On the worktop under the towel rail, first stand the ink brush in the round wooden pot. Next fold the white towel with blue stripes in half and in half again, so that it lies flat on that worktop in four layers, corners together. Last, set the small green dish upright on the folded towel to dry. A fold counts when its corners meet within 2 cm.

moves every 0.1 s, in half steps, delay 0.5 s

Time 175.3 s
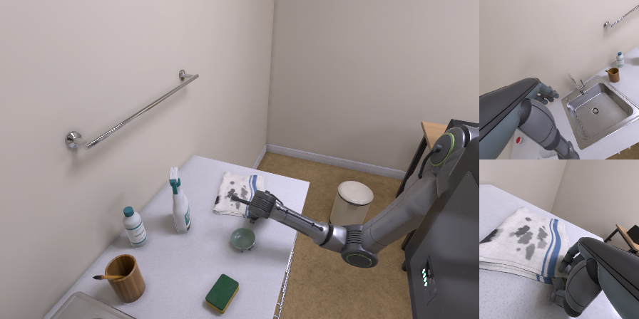C536 R513706432482598510538497592004t521539626i522569628m507552579r488549571l475548564e592676376 L463552226500600500594500465114t518513647i525376648m505376649r485375645l467377622e546497153

R498466499504474489500t499493501i498510500m500500503l500500502
R498474496505462484500t500493502r500500501l500500501
R498482496506460482500t499496500
R498488496505466484500t500499499
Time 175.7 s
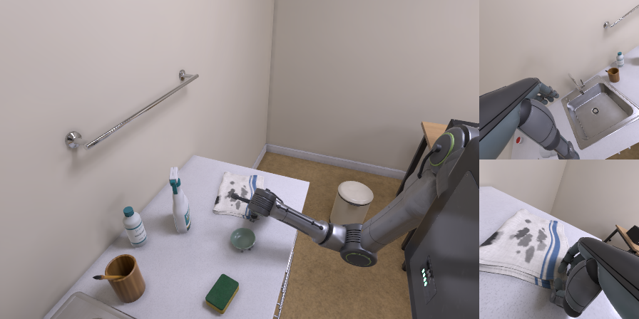C536 R513703432482598510538497592004t521538627i522569629m508552584r488548575l475547568e592675377 L463552226500600500594500465114t518513647i525376648m505376649r485375645l467377622e546497153

R501494498503476490500i500501500
hold
hold
hold
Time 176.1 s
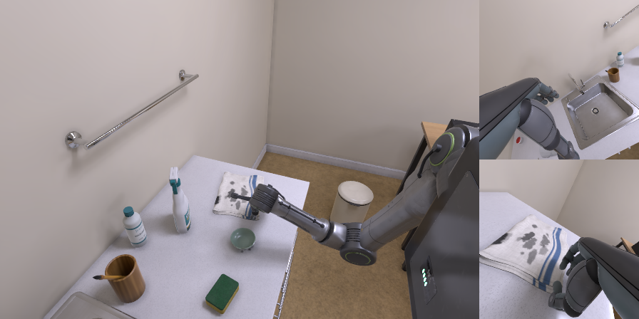C536 R513698432488599510522493597016t520532629i520579629m508552588r488548578l475546571e591675378 L463552226500600500594500465114t518513647i525376648m505376649r485375645l467377622e546497153

R500500500t500498500i500501500
R497502501500502500500t499494500i499505500
R493504500t499492501i499507500
R490506501498504499500t499494500
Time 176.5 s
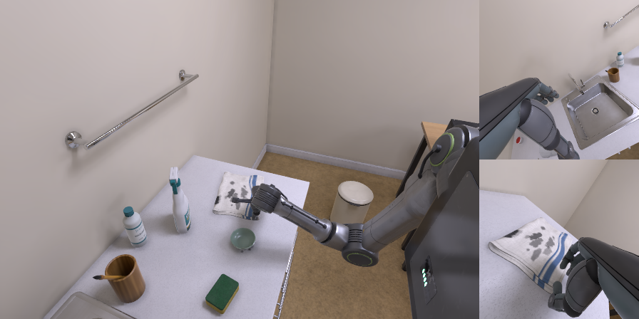C536 R512697432492599511508490599016t520532628i520581629m508552588r488548578l475546571e593676377 L463552226500600500594500465114t518513647i525376648m505376649r485375645l467377622e546497153

R487508502497504501500
R486508503497504501500
R486508503497504501500
R486508503499504502500
R490512501499504502500
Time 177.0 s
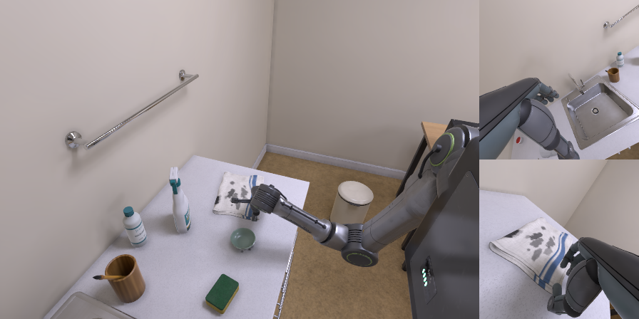C536 R512697432492599511509490599024t520526628i520585629m508552588r488548578l475546571e592676377 L463552226500600500594500465114t518513647i525376648m505376649r485375645l467377622e546497153

R493514500
R497518501500502500500
R499520502
R502522501
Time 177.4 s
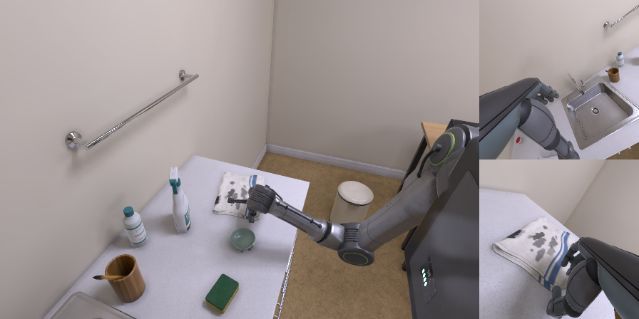C536 R509699432492599509511491599028t519524628i519588629m508552588r488548578l475546571e589675378 L463552226500600500594500465114t518513647i525376648m505376649r485375645l467377622e546497153

R502522501
R503518499
R503512499
hold
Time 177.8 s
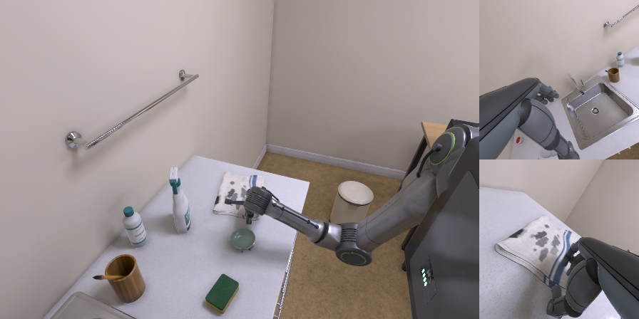C536 R507701432492599509513492599028t519524628i519588629m508552588r488548578l475546571e588675377 L463552226500600500594500465114t518513647i525376648m505376649r485375645l467377622e546497153

Rt500500501
hold
hold
R503504507t500502501i500497500
